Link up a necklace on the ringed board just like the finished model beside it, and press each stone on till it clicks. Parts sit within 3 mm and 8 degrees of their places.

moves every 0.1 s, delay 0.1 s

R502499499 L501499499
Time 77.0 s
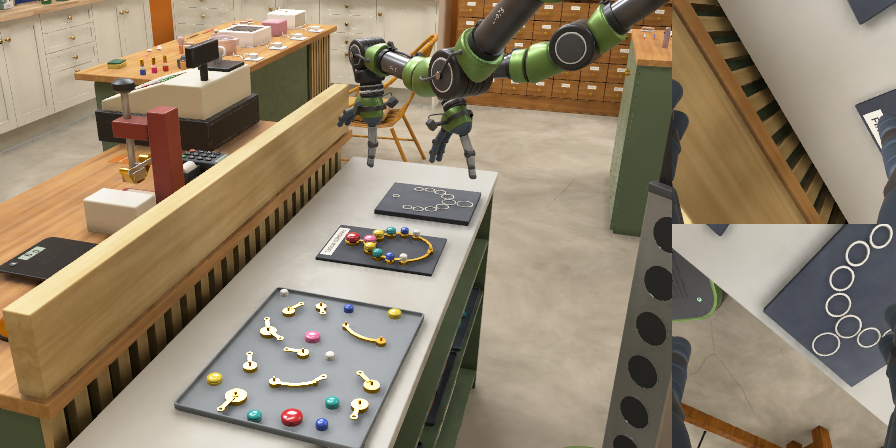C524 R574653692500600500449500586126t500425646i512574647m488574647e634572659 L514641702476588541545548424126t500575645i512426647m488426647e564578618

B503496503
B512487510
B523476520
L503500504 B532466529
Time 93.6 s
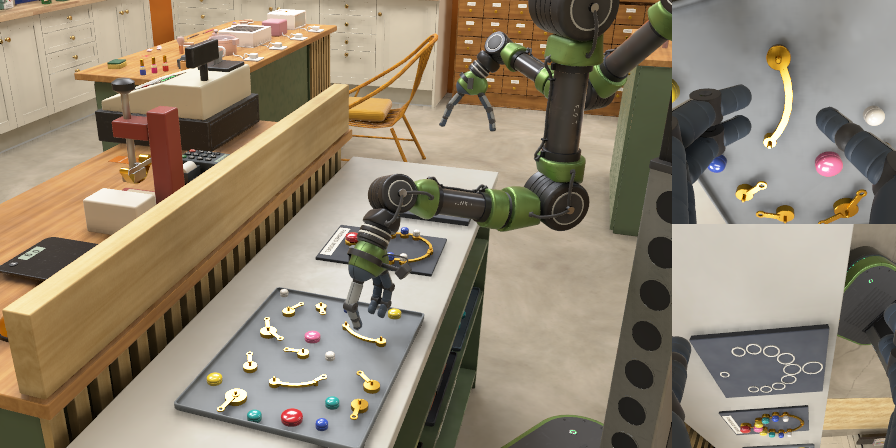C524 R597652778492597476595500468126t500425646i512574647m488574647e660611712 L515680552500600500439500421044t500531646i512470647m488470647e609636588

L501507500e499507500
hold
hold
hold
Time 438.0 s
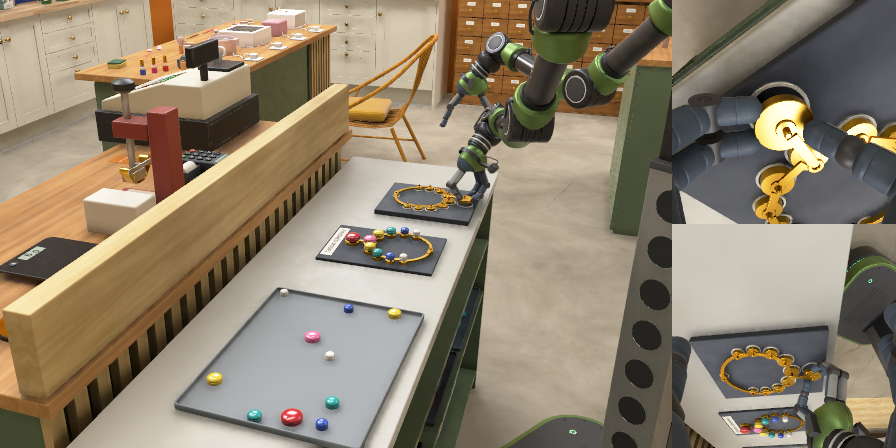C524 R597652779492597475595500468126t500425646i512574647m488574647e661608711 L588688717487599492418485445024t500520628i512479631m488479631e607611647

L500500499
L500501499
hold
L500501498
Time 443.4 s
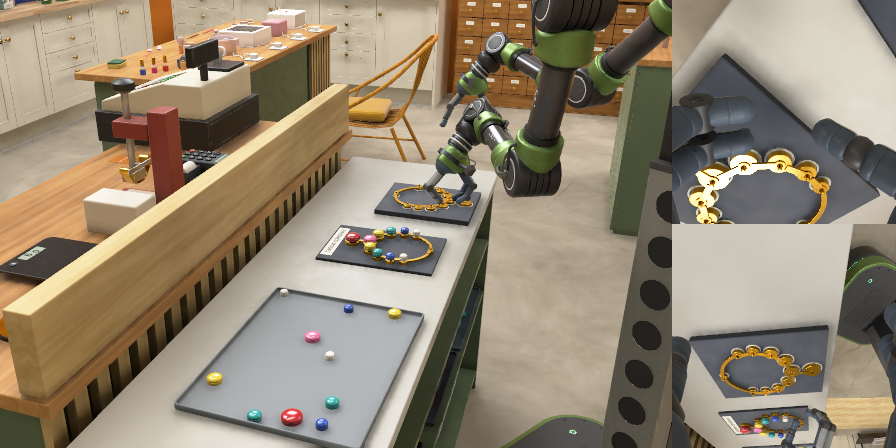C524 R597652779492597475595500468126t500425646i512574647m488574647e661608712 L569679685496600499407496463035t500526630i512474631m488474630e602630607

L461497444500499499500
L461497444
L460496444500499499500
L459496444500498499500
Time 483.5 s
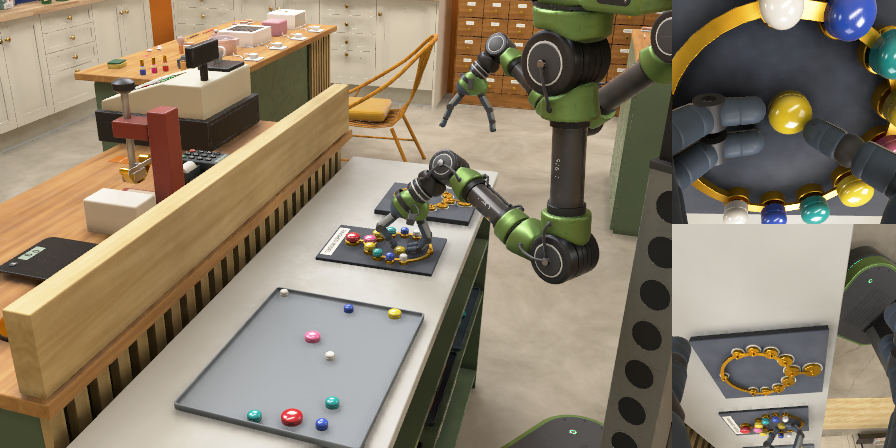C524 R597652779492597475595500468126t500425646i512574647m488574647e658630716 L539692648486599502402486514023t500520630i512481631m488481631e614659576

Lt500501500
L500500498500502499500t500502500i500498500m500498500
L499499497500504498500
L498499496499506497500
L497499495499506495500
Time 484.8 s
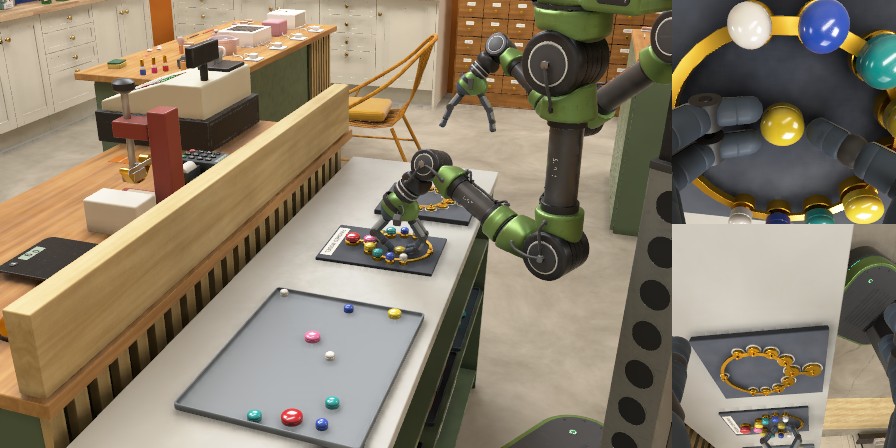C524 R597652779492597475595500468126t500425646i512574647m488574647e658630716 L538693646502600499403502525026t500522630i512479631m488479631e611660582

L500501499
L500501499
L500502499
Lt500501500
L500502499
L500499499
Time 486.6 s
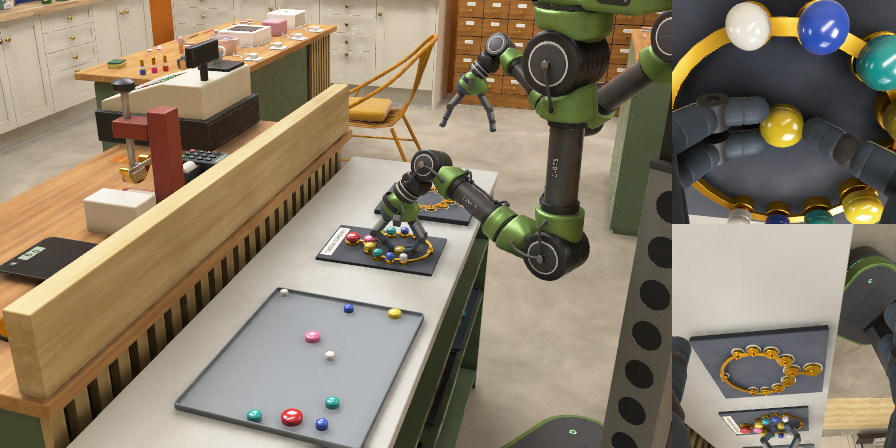C524 R597652779492597475595500468126t500425646i512574647m488574647e658630716 L538693646502600499403502525020t500520630i512483631m488482631e611660581

Lt500498499i500501499
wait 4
Lt500497499i500502499m500503499
L500502499
L500503499
Lt500497499
L501503499
hold
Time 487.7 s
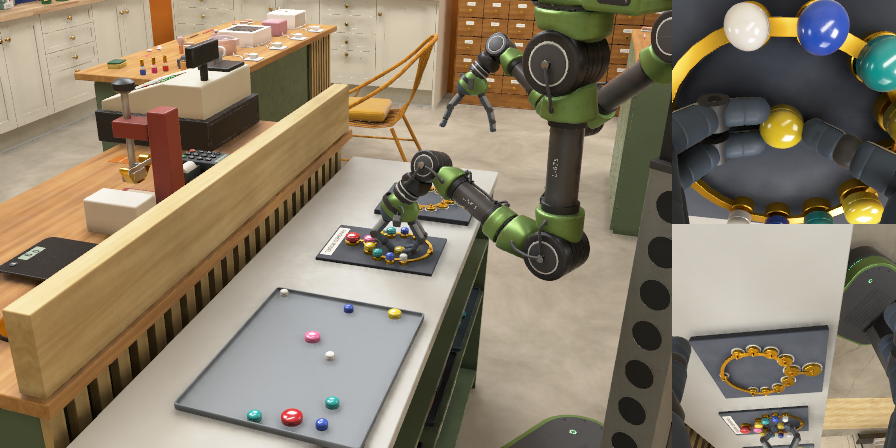C524 R597652779492597475595500468126t500425646i512574647m488574647e658630716 L538693646501600499403502525019t500519628i512483630m488482631e611660581

L501504499
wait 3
L501502499
L502501500
L503496501500500500500
L505491501501499501500
L508489502501497502500
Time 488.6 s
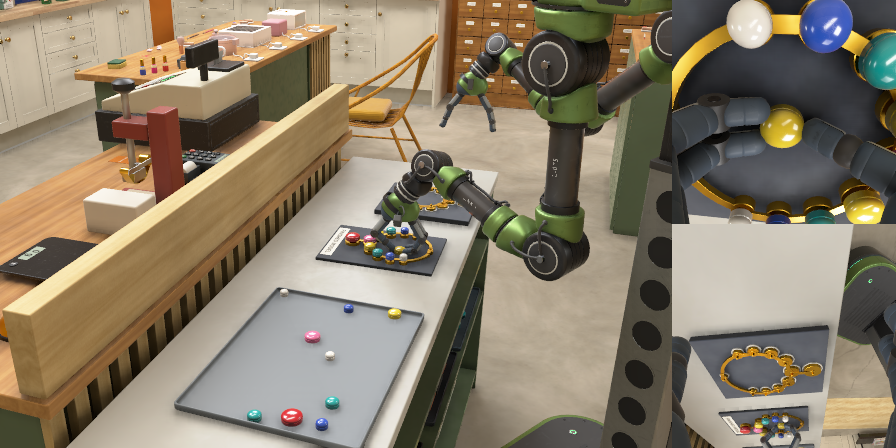C524 R597652779492597475595500468126t500425646i512574647m488574647e658630716 L539692647501600499403502525019t500519629i512483630m488482631e611660581

L511489503501494502500
L515493504500491501500
L516496505500488500500
L517499506500487500500
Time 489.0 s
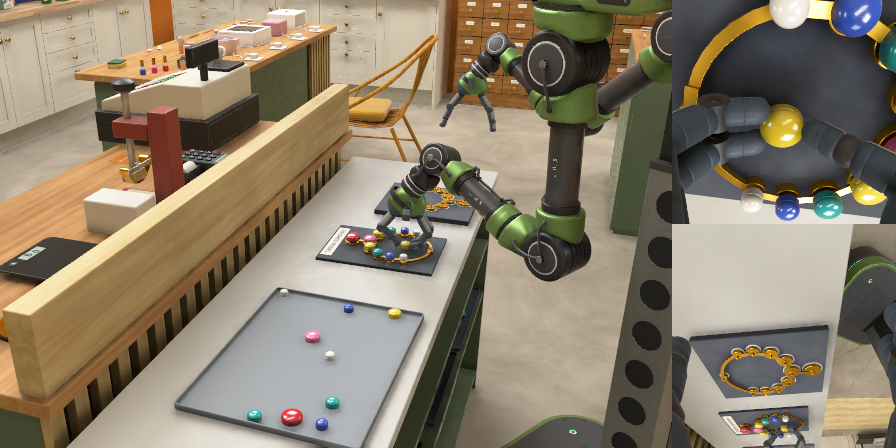C524 R597652779492597475595500468126t500425646i512574647m488574647e658630716 L543689648500600500401500516019t500519629i512483630m488482631e611660580

L517500506500486500500
L517500506500486500500
L517500505500486500500
L517500505500487500500
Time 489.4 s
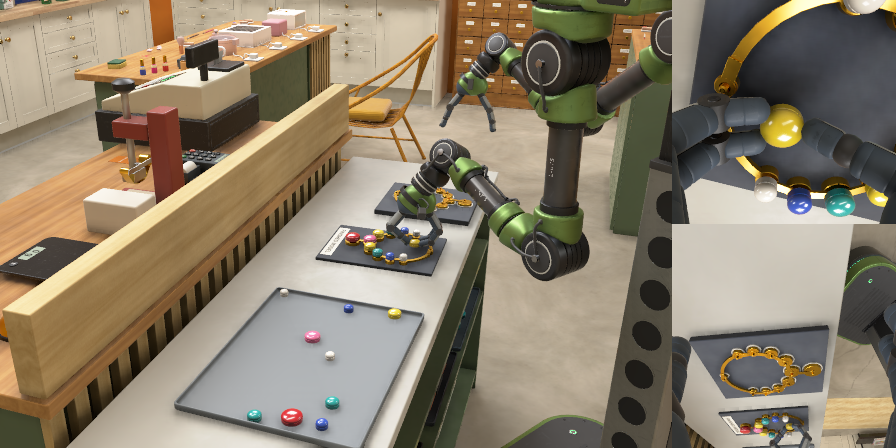C524 R597652779492597475595500468126t500425646i512574647m488574647e658630716 L549690651499600500400499499019t500519629i512483630m488482631e610660580

L517501505500487500500
L517501505500487500500
L515501504500488500500
L510501503
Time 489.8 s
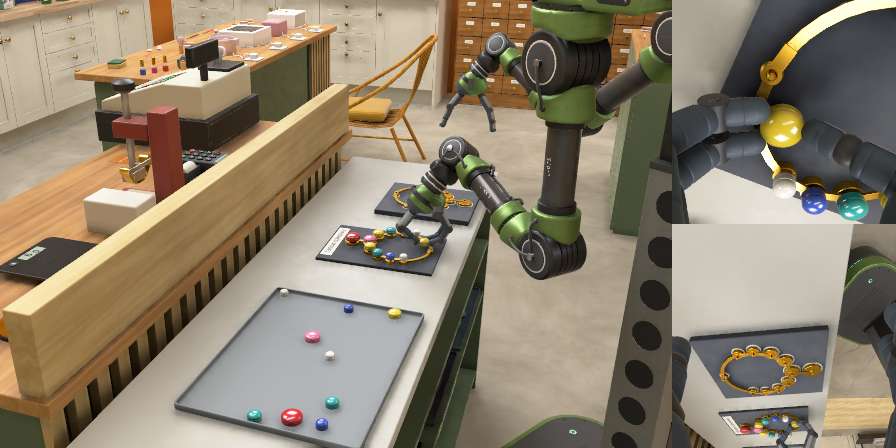C524 R597652779492597475595500468126t500425646i512574647m488574647e658630716 L555690653499600500402499482019t500519629i512483630m488482631e609660581

L505501501500496499500
hold
hold
hold
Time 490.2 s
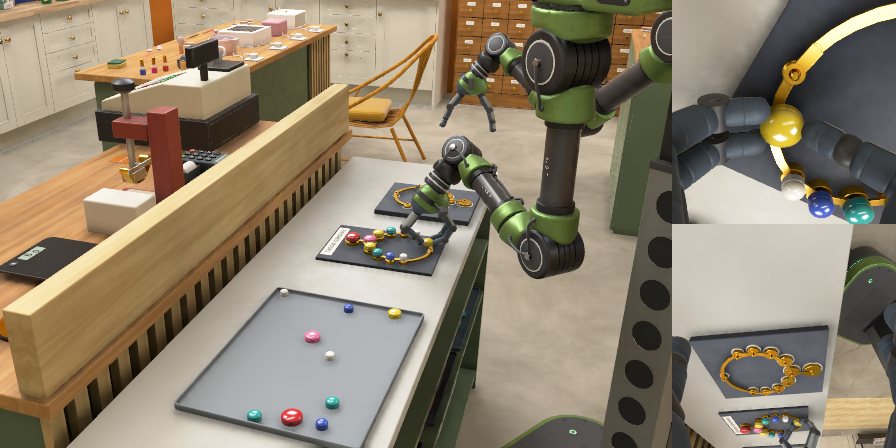C524 R597652779492597475595500468126t500425646i512574647m488574647e658630716 L556690653500600500402500480019t500519629i512483630m488482631e608660582

L501499500
L502499500
L503499500
hold
L502500500
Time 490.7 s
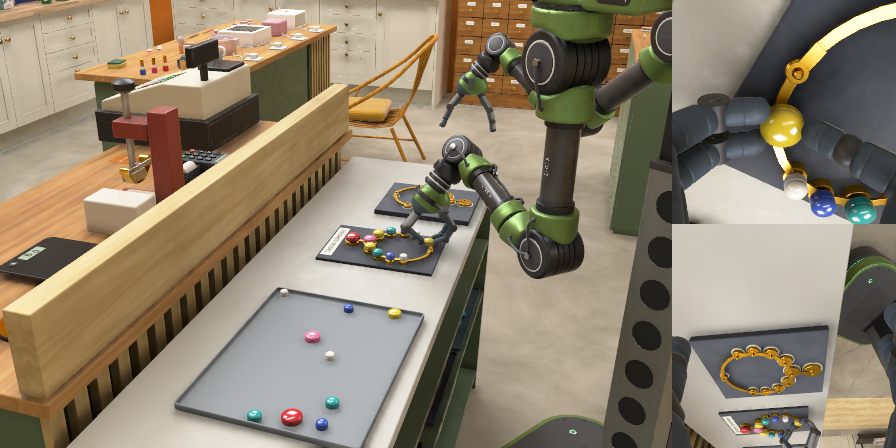C524 R597652779492597475595500468126t500425646i512574647m488574647e658630716 L556690653500600500402500480019t500519629i512483630m488482631e608660582

hold
hold
hold
L501501499
hold
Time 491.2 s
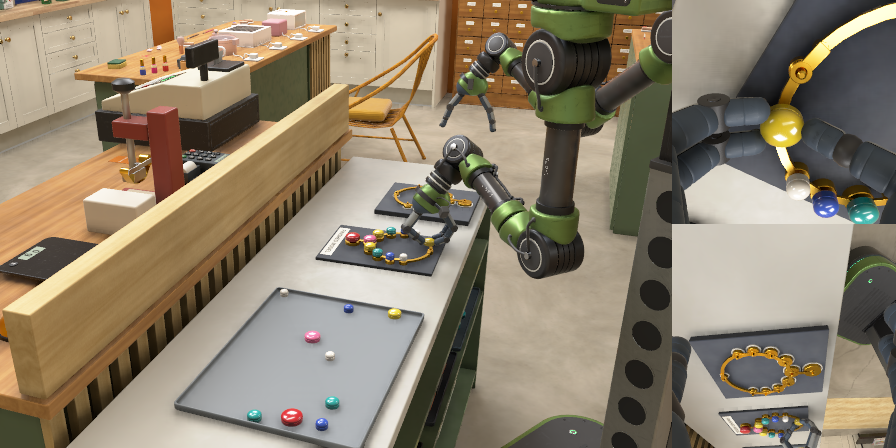C524 R597652779492597475595500468126t500425646i512574647m488574647e658630716 L556690653500600500402500480019t500519629i512483630m488482631e608660582

hold
L500501499
hold
L500502499
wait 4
L500502499
L500503499
hold
L500503499
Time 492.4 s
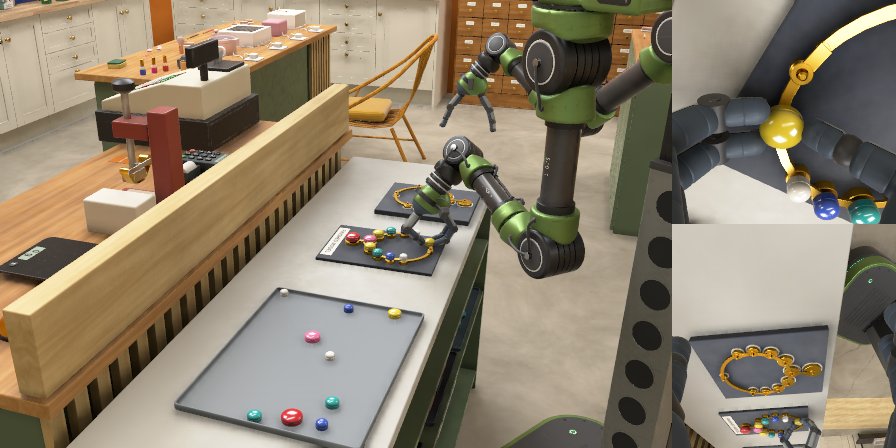C524 R597652779492597475595500468126t500425646i512574647m488574647e658630716 L557691653500600500402500480019t500519629i512483630m488482630e608660581

L500503499
hold
L500503499
hold
hold
L500503499
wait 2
Lt500496499i500503499m500504499
hold
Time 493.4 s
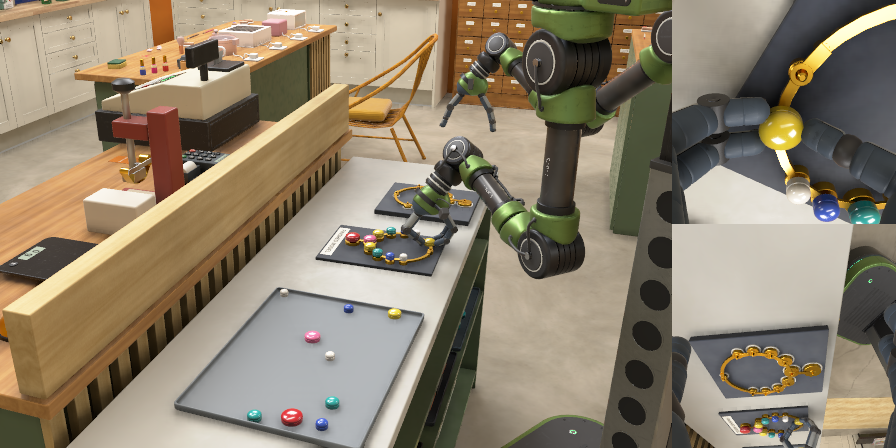C524 R597652779492597475595500468126t500425646i512574647m488574647e658630716 L556691653500600500402500480019t500519629i512483630m488482630e608660581

Li500503499
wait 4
L501501499
hold
L501499499
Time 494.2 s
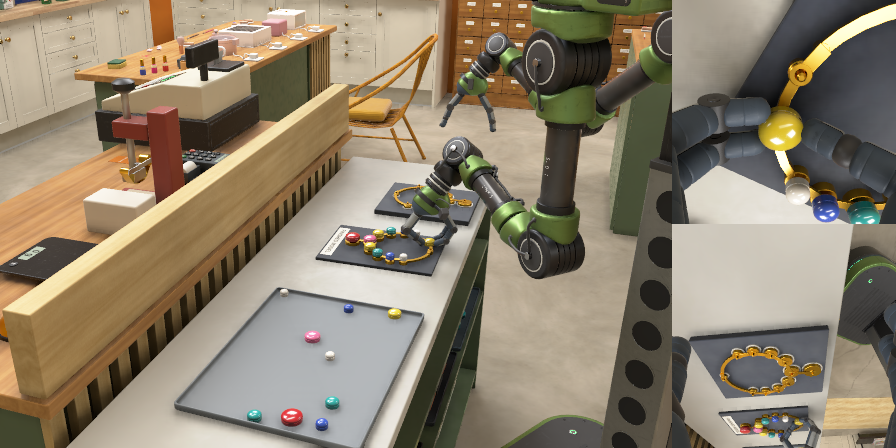C524 R597652779492597475595500468126t500425646i512574647m488574647e658630716 L556691653500600500402500480019t500519629i512483630m488482630e608660581

L501498499
L501496499
L500495499
L500494499
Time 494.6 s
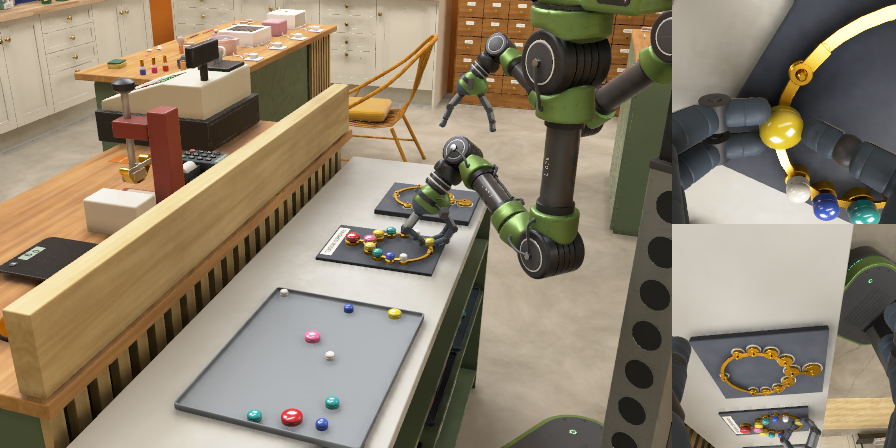C524 R597652779492597475595500468126t500425646i512574647m488574647e658630716 L557691653500600500402500480018t500518629i512484630m488483630e608660582

L500494499t500496498i500503499m500504498
L501495499
L501496500
Lm500504499
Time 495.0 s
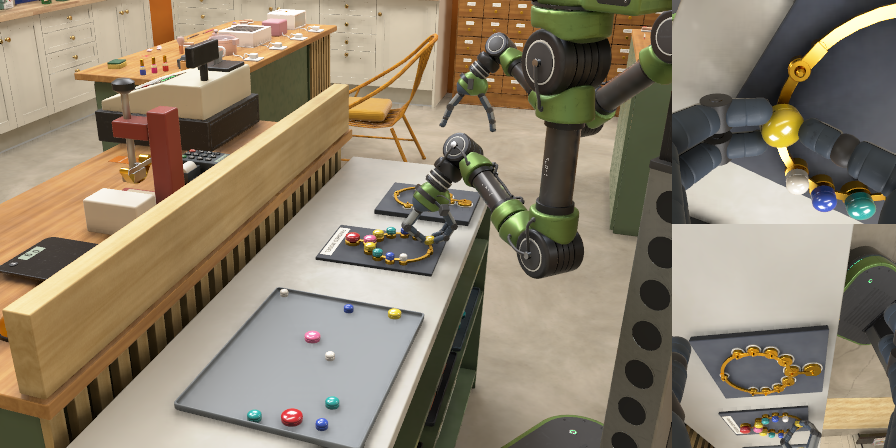C524 R597652779492597475595500468126t500425646i512574647m488574647e658630716 L557689653500600500402500480016t500517629i512485630m488483630e608660582

hold
hold
hold
L500500499500500498500
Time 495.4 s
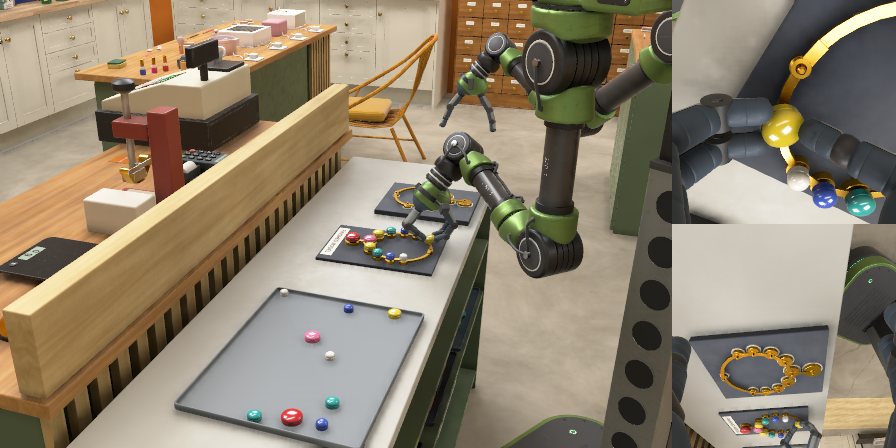C524 R597652779492597475595500468126t500425646i512574647m488574647e658630716 L557688653500600500402500480016t500517629i512485630m488484630e608660582

L500501498501500497500
L500501498501500495500
L500502498501500495500
L500501499501500496500
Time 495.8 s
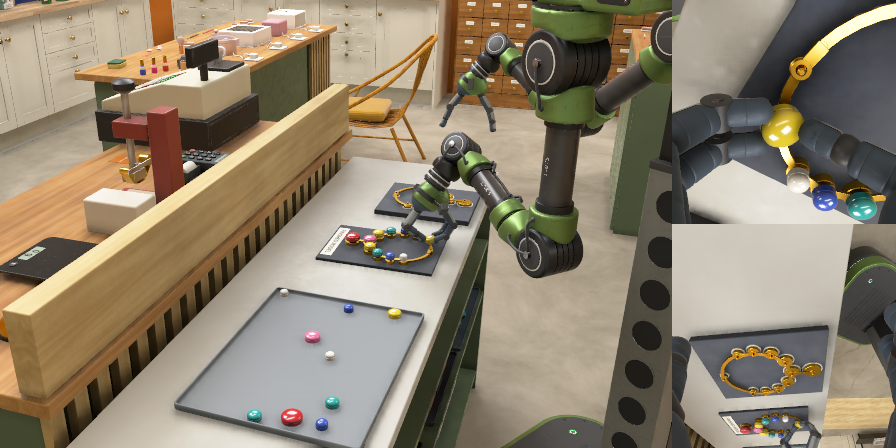C524 R597652779492597475595500468126t500425646i512574647m488574647e658630716 L557689653504600500402504480016t500517629i512485630m488484630e608660583

L500501499
L500501500
L500501499
L500501499
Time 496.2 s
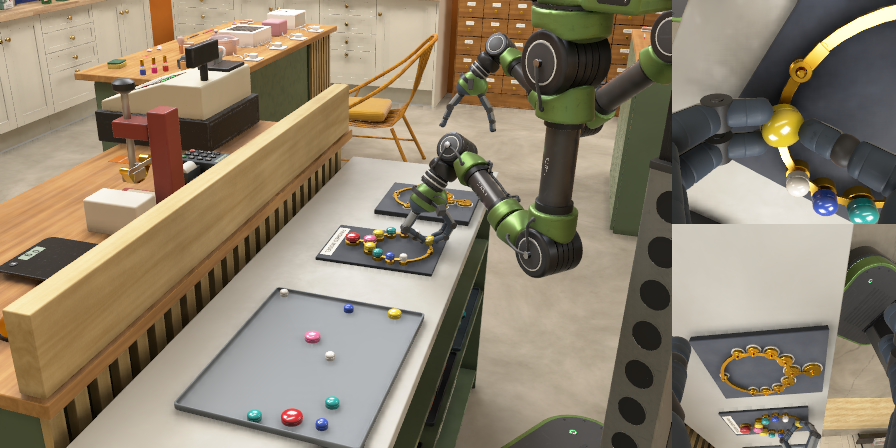C524 R597652779492597475595500468126t500425646i512574647m488574647e658630716 L557690653507600501402507480016t500517629i512485630m488484630e608660583

L500501499
hold
L501501500
L501501500
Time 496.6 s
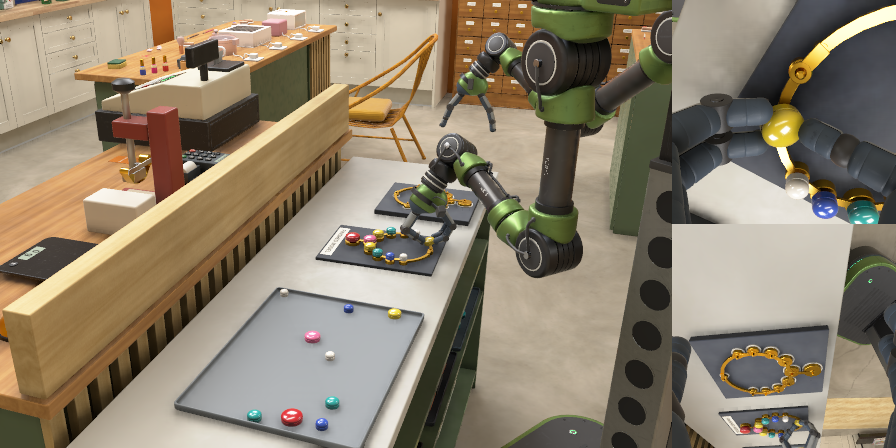C524 R597652779492597475595500468126t500425646i512574647m488574647e658630716 L556690653507600501402507480016t500517629i512485630m488484630e608660583

hold
L500501499
L500501499
hold
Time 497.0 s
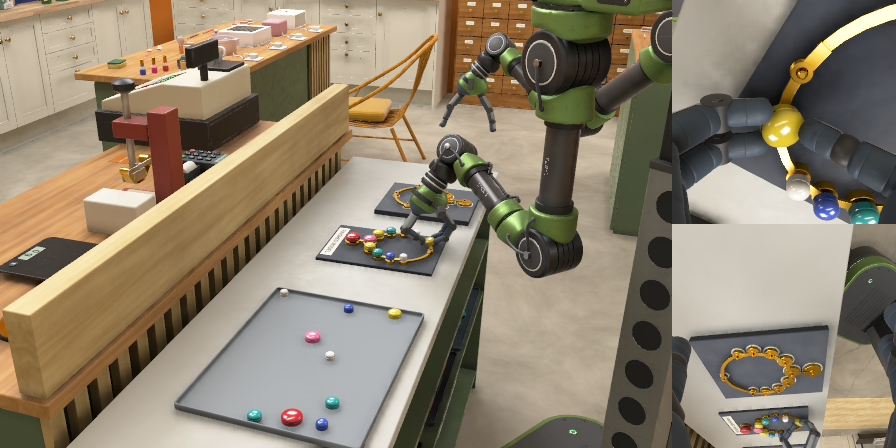C524 R597652779492597475595500468126t500425646i512574647m488574647e658630716 L557690653507600501402507480016t500517629i512485630m488484630e608660583

L500499499
hold
hold
hold
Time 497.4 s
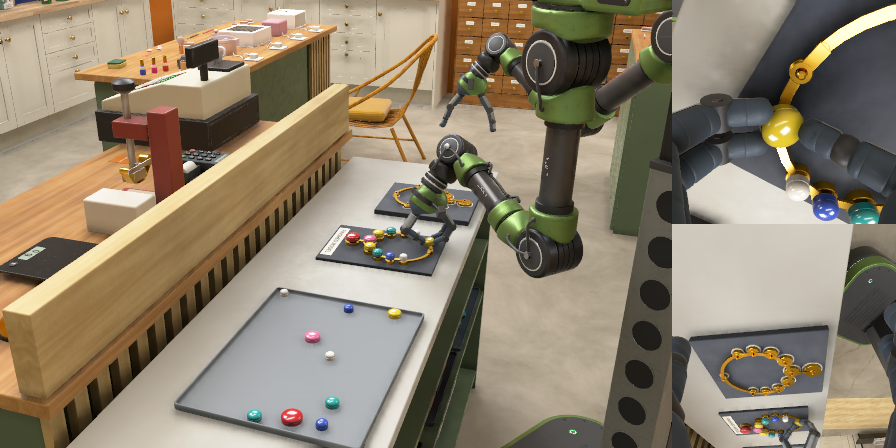C524 R597652779492597475595500468126t500425646i512574647m488574647e658630716 L556690653507600501402507480016t500517629i512485630m488484630e608660583

hold
hold
L501500499
Lt500498499i500501500m500502499
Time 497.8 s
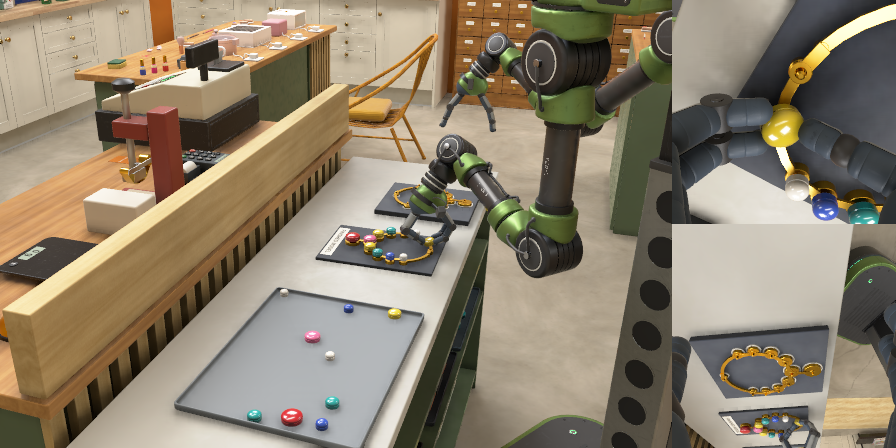C524 R597652779492597475595500468126t500425646i512574647m488574647e658630716 L556690653507600501402507480016t500517629i512485630m488484630e608660583

hold
L501501499t500499500
Lm500502499
Li500500501
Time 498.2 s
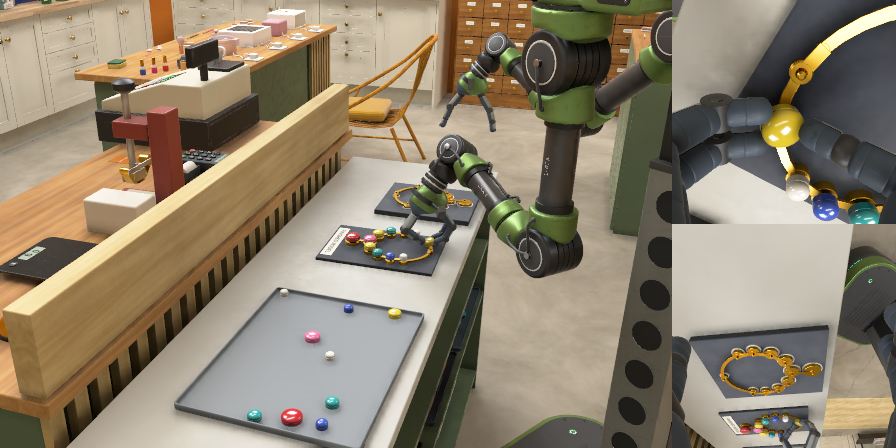C524 R597652779492597475595500468126t500425646i512574647m488574647e658630716 L557690653506600501402507480017t500518629i512484630m488483630e608660583

L501502499m500501500
Lt500499500
hold
L501502499i500501499
